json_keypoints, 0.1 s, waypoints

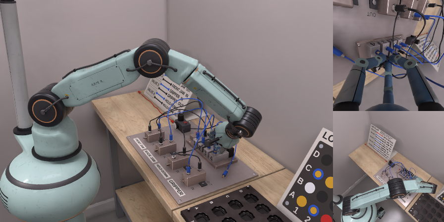R 494 -261 102, 20 69 -69, 48 55 69, 7, tips 0 -15 147, 9 5 148, -9 5 147. Camera -279 -1015 755, 53 73 -44, 81 -59 -2
{"arm": {"points": [470.3, -343.8, 185.2, 487.8, -268.3, 92.6, 500.9, -253.4, 111.3], "thumb": [0.0, -15.1, 147.0], "index": [8.6, 4.6, 147.6], "middle": [-9.0, 4.6, 147.3]}}

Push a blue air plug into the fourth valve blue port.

{"arm": {"points": [470.0, -344.7, 185.4, 488.2, -268.0, 94.1, 500.0, -254.6, 111.0], "thumb": [0.0, -15.1, 147.1], "index": [7.0, 4.4, 146.0], "middle": [-7.4, 3.7, 146.2]}}
